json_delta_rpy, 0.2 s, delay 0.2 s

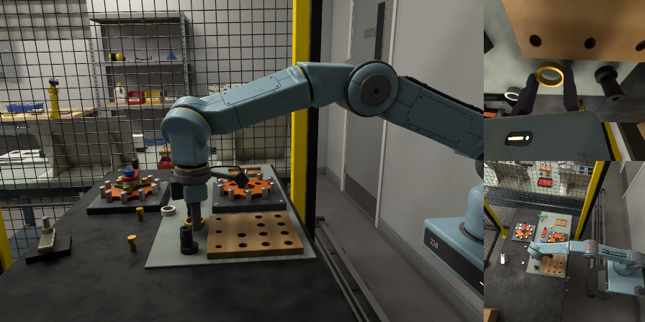R 746 66 22, 0 0 -100, -26 96 0, 40. Base. Camera 685 692 318, -5 -96 -27, -100 6 -3

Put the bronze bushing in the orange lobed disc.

{"arm": {"position": {"x": -3.4, "y": -6.7, "z": 5.6}, "grip": 0.42}}
